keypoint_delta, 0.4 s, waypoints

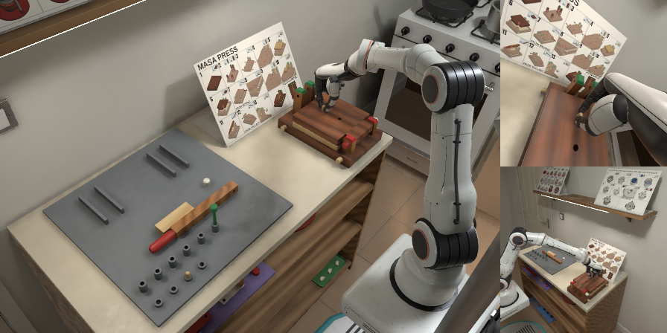R 262 961 1267, -3 100 -1, -50 -1 87, 1, tips 21 49 177, 23 80 179, 9 64 89, -15 61 79, -31 60 73. Base. Camera 1070, 0 71 71, 100 -1 0

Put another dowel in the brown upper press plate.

R500500500503500495497500506t500497500i499508499m500498509r500497508l500497508 B500500500
